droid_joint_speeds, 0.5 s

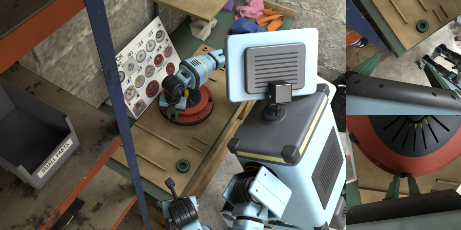R joints 134 3 -93 75 -80 90 -42, 531 48 71, 0 0 -100, -91 -41 0, 21. L joints 150 115 -79 138 119 -93 -15, 289 398 154, 33 -35 -88, -72 -70 0, 110. Torso joints 302. Base. Camera 89 724 1237, 31 -48 -82, -84 -55 0

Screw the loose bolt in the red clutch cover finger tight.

[-0.01, 0.00, 0.01, -0.01, 0.00, 0.01, -0.16, 1.00, 0.00, 0.00, 0.00, 0.00, 0.00, 0.00, 0.00, 0.00, 0.000, 0.000, 0.000, 0.000]
